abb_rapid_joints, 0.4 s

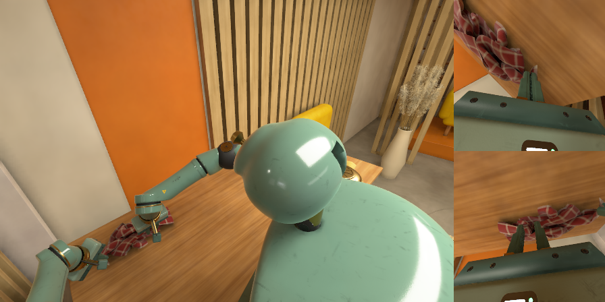R joints 108 2 -113 69 -125 80 -116, 647 -18 848, 40 -11 -91, 25 97 0, 22. L joints 90 21 -90 46 -91 61 -172, 724 144 811, 29 -44 -85, -6 87 -48, 2. Torso joints 229. Base. Camera 76 249 1477, 51 -70 -50, -83 -56 -6
T_ROB_R: MoveAbsJ [107.8,2.2,-113.2,68.5,-125.4,79.6,-115.5], vmax, fine, tool0;
T_ROB_R: g_MoveTo 21.6;
T_ROB_L: MoveAbsJ [90.4,21.4,-89.8,45.8,-91.4,61.3,-172.3], vmax, fine, tool0;
T_ROB_L: g_MoveTo 2.0;
Set_torso [229.4];
Set_base [0.0,0.0,0.0];

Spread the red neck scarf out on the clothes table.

T_ROB_R: MoveAbsJ [102.1,-7.1,-113.0,50.4,-123.3,77.1,-122.2], vmax, fine, tool0;
T_ROB_L: MoveAbsJ [90.1,21.9,-89.3,46.0,-90.6,61.7,-172.8], vmax, fine, tool0;
T_ROB_L: g_MoveTo 0.0;
Set_base [0.0,0.1,0.0];
